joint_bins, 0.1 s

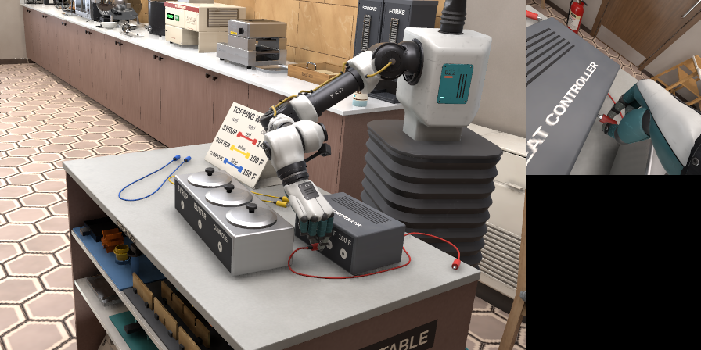R joints 11 58 98 76 -69 -19, 468 -439 52, -4 9 -100, 90 44 0, 2, tips 17 33 125, 16 57 126, 6 45 63, -10 43 56, -22 42 51. Torso joints 331. Base. Camera 1598 -714 600, -94 12 -33, 12 99 5

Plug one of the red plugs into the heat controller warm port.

128 128 128 128 128 128 0 128 128 128 128 128 128 128 128 128 128 128 128 128 128 128 128 128 128 128
